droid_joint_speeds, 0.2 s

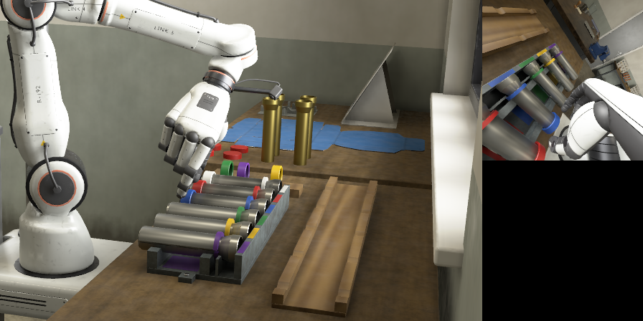R joints -26 -14 120 -67 127 65, 324 49 83, -30 9 -95, 1 -100 -10, 42, tips 21 23 177, 21 110 178, 9 62 105, -14 57 94, -30 55 84. Torso joints 342. Camera 750 -1450 495, -20 95 -23, 97 22 5

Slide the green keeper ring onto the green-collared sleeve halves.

[-0.07, 0.03, -0.28, -0.27, 0.43, -0.31, 0.67, 0.000, 0.000, 0.000, 0.000, 0.000, 0.000, 0.000, 0.000, 0.000, 0.000, 0.000, 0.000, 0.000, 0.000, 0.000, 0.000]
